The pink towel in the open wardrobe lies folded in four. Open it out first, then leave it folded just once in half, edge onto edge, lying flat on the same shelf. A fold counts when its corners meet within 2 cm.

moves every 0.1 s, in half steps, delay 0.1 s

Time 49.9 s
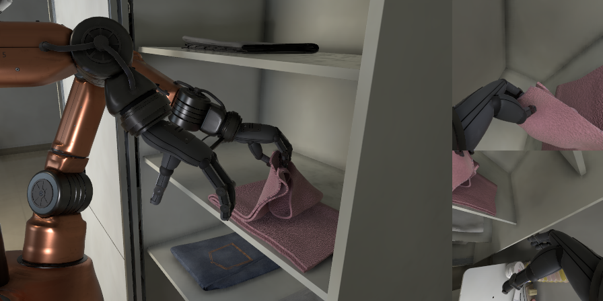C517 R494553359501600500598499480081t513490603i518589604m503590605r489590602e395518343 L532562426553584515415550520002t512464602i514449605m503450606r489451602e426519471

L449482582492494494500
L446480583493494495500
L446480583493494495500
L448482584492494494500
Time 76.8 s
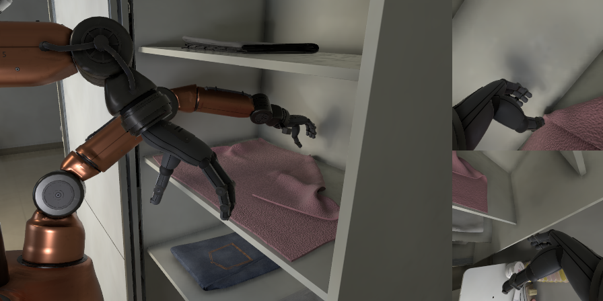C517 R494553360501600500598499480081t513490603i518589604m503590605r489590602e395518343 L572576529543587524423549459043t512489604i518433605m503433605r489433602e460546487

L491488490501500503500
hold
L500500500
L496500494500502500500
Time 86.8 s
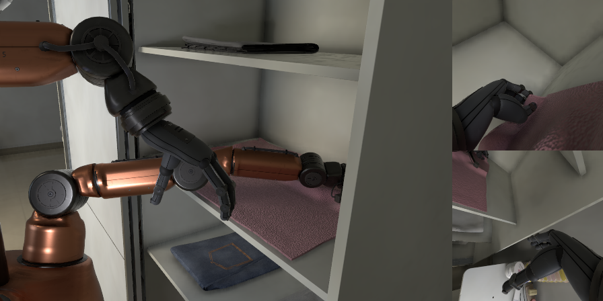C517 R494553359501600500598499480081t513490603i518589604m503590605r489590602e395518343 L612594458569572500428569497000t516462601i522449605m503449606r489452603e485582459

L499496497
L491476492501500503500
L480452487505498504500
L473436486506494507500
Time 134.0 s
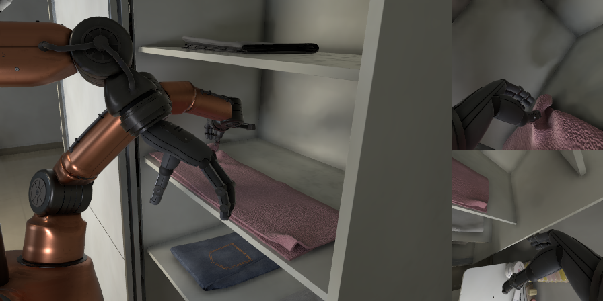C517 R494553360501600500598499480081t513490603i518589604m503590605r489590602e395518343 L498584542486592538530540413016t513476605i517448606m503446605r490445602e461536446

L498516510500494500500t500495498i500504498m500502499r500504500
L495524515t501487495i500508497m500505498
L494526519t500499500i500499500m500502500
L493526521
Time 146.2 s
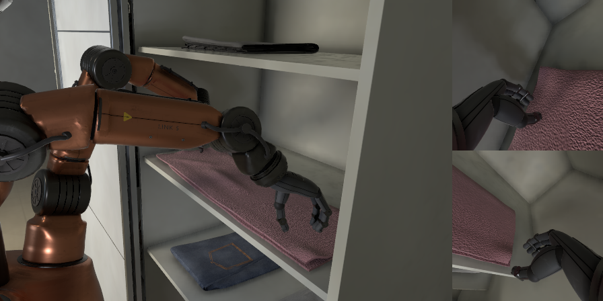C517 R539577390513599502598487512039t512514605i518566605m503565606r490566602e437531357 L486591544499599512507512401026t513479605i518441605m503441605r490441602e433520466

L437488449505490504500
L434488445504488506500
L434488445504488506500
L434490445504488506500
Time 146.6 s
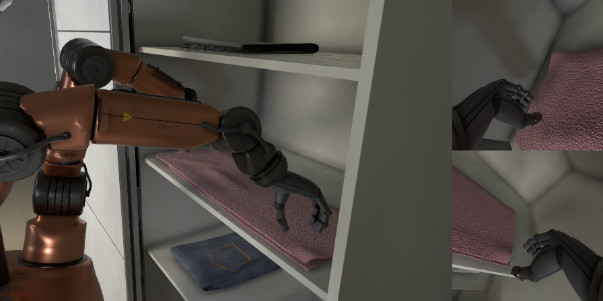C517 R539577390513599502598487512039t512514605i518566605m503565606r490566602e437531357 L474588534495598517513517402027t513480605i518441605m503441605r490441602e428517450

L434490445504490506500
L447492457502492505500e471502446
L473496477e483500479
L493500497499498502500
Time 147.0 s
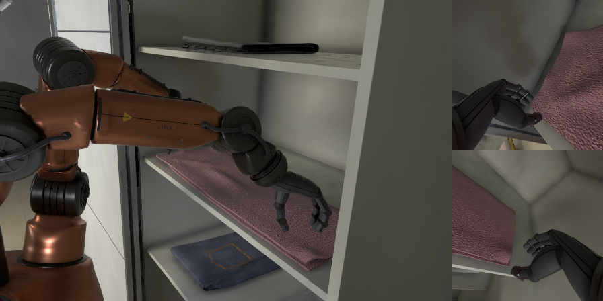C517 R539577390513599502598487512039t512514605i518566605m503565606r490566602e437531357 L460586523490598519519521404027t513480605i518441605m503441605r490441602e422517435

hold
hold
L535498524509490504500
L571498548520480509500
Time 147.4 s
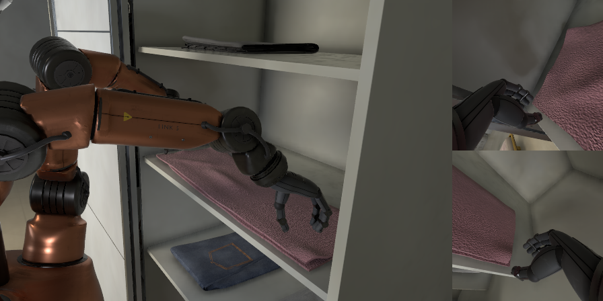C517 R539577390513599502598487512039t512514605i518566605m503565606r490566602e437530357 L460586522489598519520521404027t513480605i518441605m503441605r490441602e422517435

L587502562524474510500
L583504560521476507500
L575506559507478499500
R498498499 L572508560494480489500
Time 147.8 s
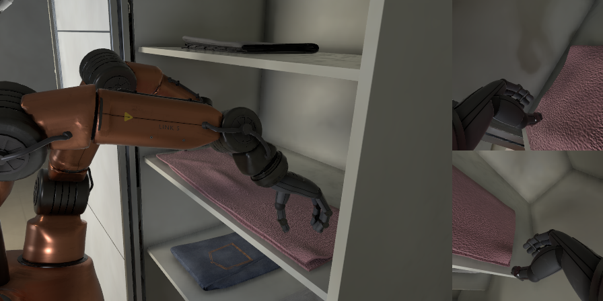C517 R539578390513599502598486512039t512514605i518566605m503565606r490566602e437530357 L475586534479593531534536413027t513480605i518441605m503441605r490441602e445524443

L568510560485484480500
L564512558479486478500
L549516548476490479500
L534520537479494482500
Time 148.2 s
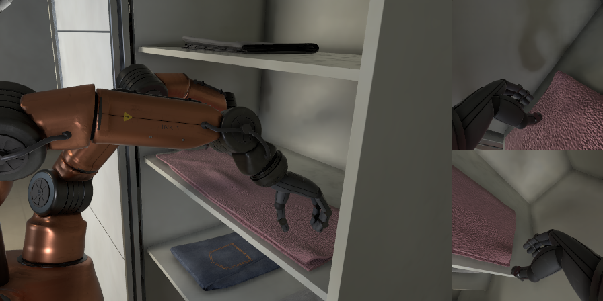C517 R539577390513599502598486512039t512514605i518566605m503565606r490566602e437530357 L489588545485596522547526416027t513480605i518441605m503441605r490441602e457533460

L521524527481498483500
L516524518484500487500
L509514510490500493500
L503504503
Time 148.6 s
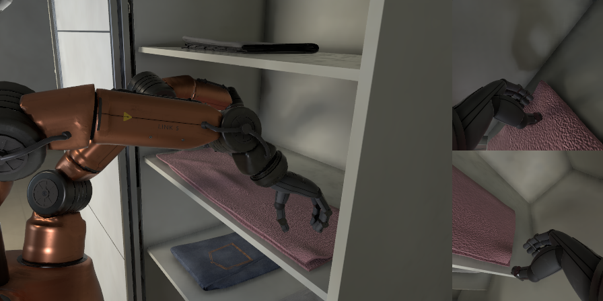C517 R539577390513599502598486512039t512514605i518566605m503565606r490566602e437530357 L497593552497600505553505415027t513480605i518441605m503441605r490441602e459537471

L500500500
hold
hold
L505500504t500500499
L508500506
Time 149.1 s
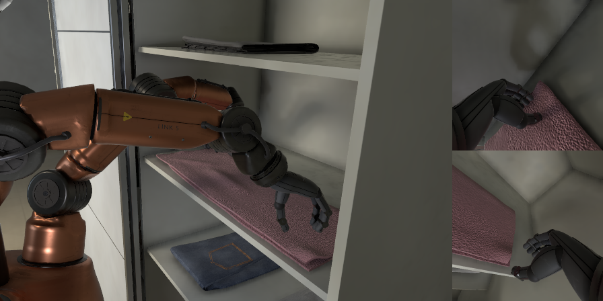C517 R539577390513599502598487512039t512514605i518566605m503565606r490566602e437530357 L497594552498600503553504415027t512480605i518441605m503441605r490441602e460538472

L510500507
L510500507
hold
Lt500500501
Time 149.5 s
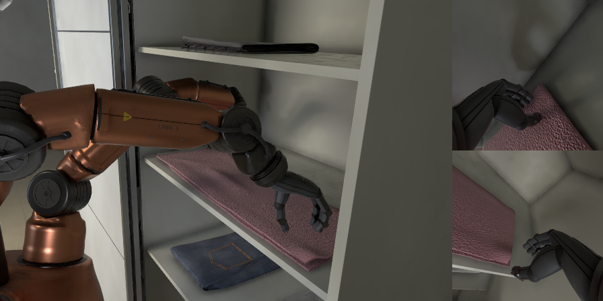C517 R539577390513599502598487512039t512514605i518566605m503565606r490566602e437530357 L499594554498600503553504415027t512480604i518441605m503441605r490441602e461540473

L500500500
hold
L502500501
L505500504
L510502507t501500500
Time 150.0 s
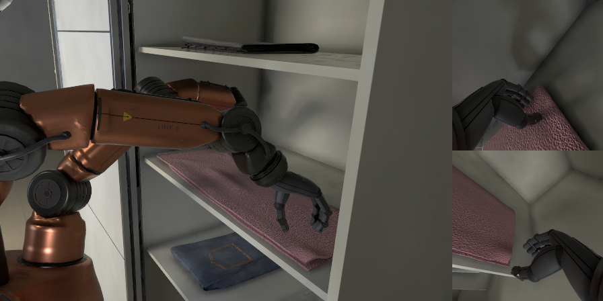C517 R539577390513599502598487512039t512514605i518566605m503565606r490566602e437530357 L500594554498600503553504415027t512480605i518441605m503441605r490441602e462540474

L514502508
L512502507
L507502505
hold
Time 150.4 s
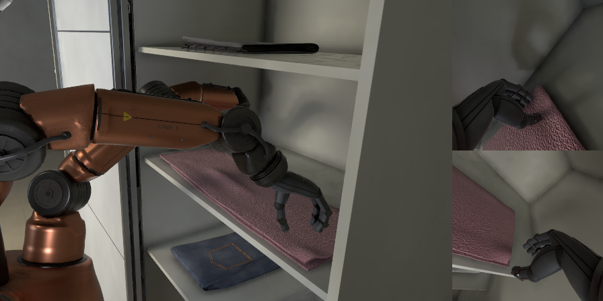C517 R539577390513599502598487512039t512514605i518566605m503565606r490566602e437530357 L502594555498600503553504415027t512480605i518441605m503441605r490441602e463543475

hold
L502482501506500502500t502499499
L498464495514500508500t501498499i500501500r500504500
L471470476518500514500t501492498i500504499m500502499r500506500
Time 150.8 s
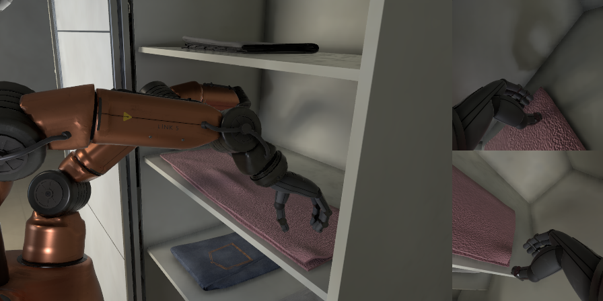C517 R539577390513599502598487512039t512514605i518566605m503565606r490566602e437530357 L502592556497600506553507415026t513480604i518441605m503441605r490441602e464543475

L440482457519500517500t501486497i500508498m500504499
L427488448519500517500t499499501i500502500m500503500r500500499
L427492448519498517500t500498500i500502500r500499500
L426496450514498513500t499505502i500499501m500502501r500499500
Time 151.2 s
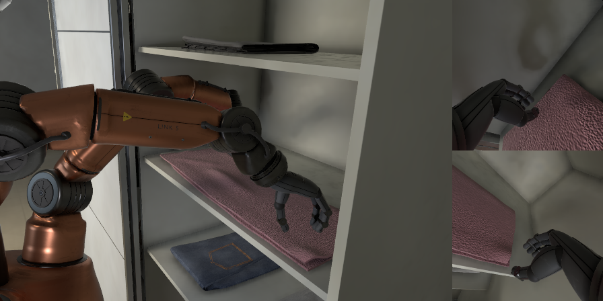C517 R539577390513599502598487512039t512514605i518566605m503565606r490566602e437530357 L492588548486597518551522417013t514471603i518447604m503444604r490446602e459535463

L425496452t500496499i500503500m500501500r500501500
L421498455496500498500t499502501i500501501m500502500
L419502456489500491500t500494498i500503499m500502499r500502500
L418506458486500487500t500502501i500499500m500499500
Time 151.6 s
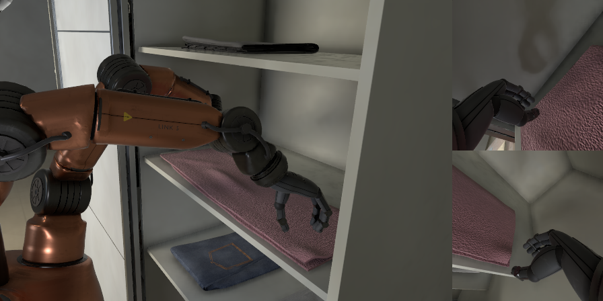C517 R539577390513599502598487512039t512514605i518566605m503565606r490566602e437531357 L474588537483596522550527418013t513473604i518447605m503446605r490446602e448526451

L420506459486500487500t500496499i500503499m500501500r500502500
L421506457486500487500t500502501i500500501m500502501r500501500
L426506459485500489500t501494498i500503499m500502499
L454502476490500493500t500503501i500499500m500499500
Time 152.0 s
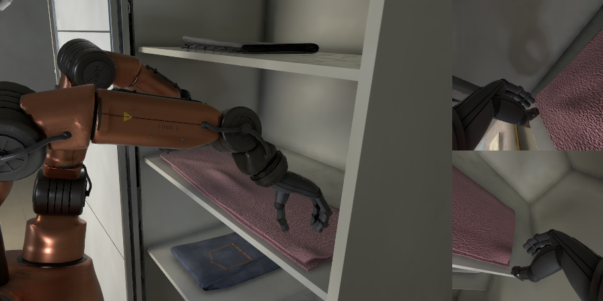C517 R539577390513599502598487512039t512514605i518566605m503565606r490566602e437531357 L457590527493599512552513416010t513471604i518449605m503447605r490448602e431518445

L482500492m500501500
Li500498501m500501501
hold
L499500502
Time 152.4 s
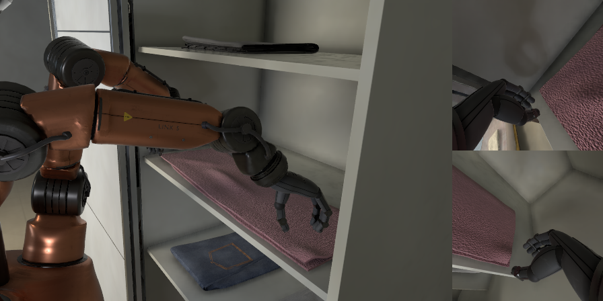C517 R539577390513599502598487512039t512514605i518566605m503565606r490566602e437530357 L453590525495600508552510415012t513473604i518448605m503448605r490448602e426517441

L498510506498498499500
L496520509497498497500
L493526510495498496500
L493524510494498498500
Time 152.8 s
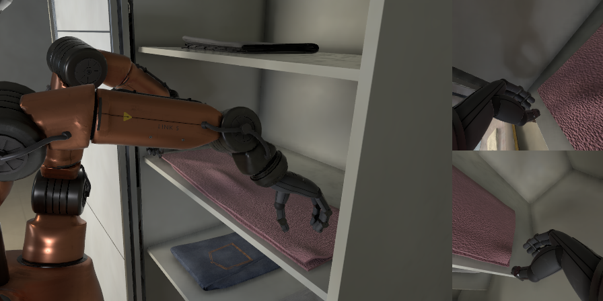C517 R539577390513599502598487512039t512514605i518566605m503565606r490566602e437530357 L453592526496600507553508416012t513473604i518448605m503448605r490448602e426517443

L502516510
L514506508498500499500e499498522
L518500508
L517498507
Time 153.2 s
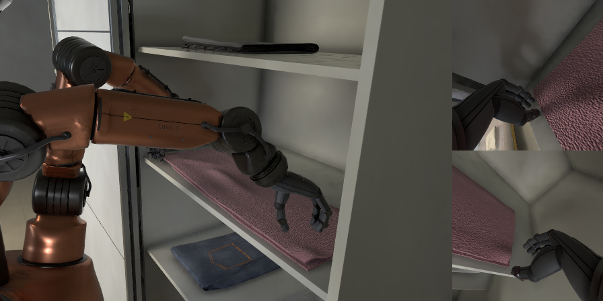C517 R539577390513599502598487512039t512514605i518566605m503565606r490566602e437530357 L454596528497600504554505416012t513473604i518448605m503448605r490448602e427517448

L517498507
L517500507
L510500507
hold
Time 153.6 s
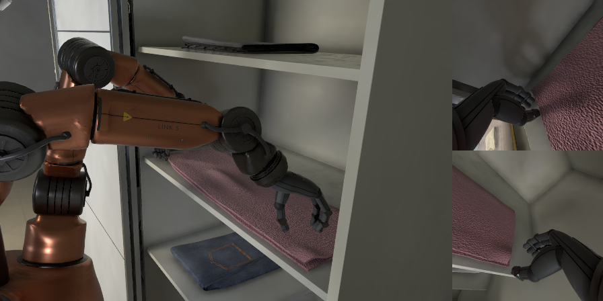C517 R539577390513599502598487512039t512514605i518566605m503565606r490566602e437531357 L457596530497600504554505416012t513473604i518448605m503448605r490448602e428517451

hold
hold
hold
hold
L486492483502500501500m500499500
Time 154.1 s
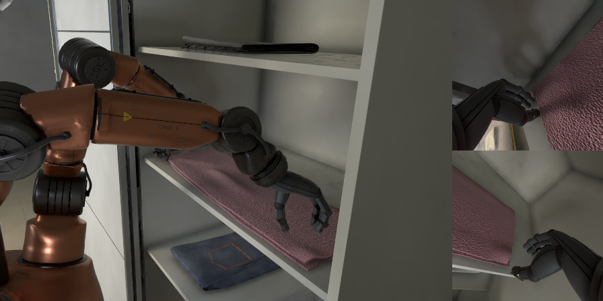C517 R539577390513599502598487512039t512514605i518566605m503565606r490566602e437531357 L457596530497600504554505416012t513473604i518448605m503448605r490448602e428517452

L469486465506502502500t500502500i500498500m500497500r500498500
L458484451511506509500
L453488447517510516500t500504500i500496500m500496500r500496500e485510409
L450490444520510520500e483518403
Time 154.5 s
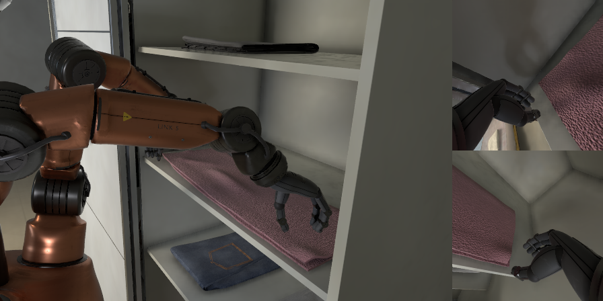C517 R539577390513599502598487512039t512514605i518566605m503565606r490566602e437531357 L451594523493599510551513415016t513475605i518446605m503446605r490446602e427517441

L450490444522510520500t500505500i500495500m500496500r500495500e480526400
L449492443522510520500i500497500
L453492449518510519500r500498500
L470494469512506512500
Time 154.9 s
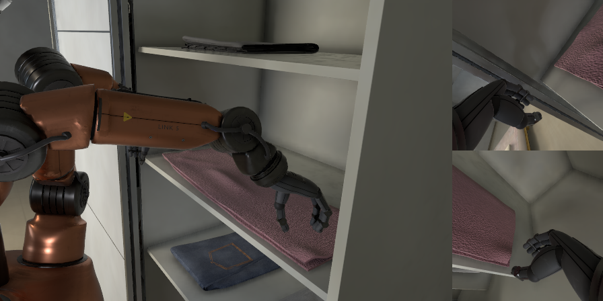C517 R539577390513599502598487512039t512514605i518566605m503565606r490566602e437531357 L440592511480594527541533415025t512480604i518442605m503442605r490441602e422523419

L490498489
hold
hold
L526496526503498499500t500496500i500504500m500504500r500504500
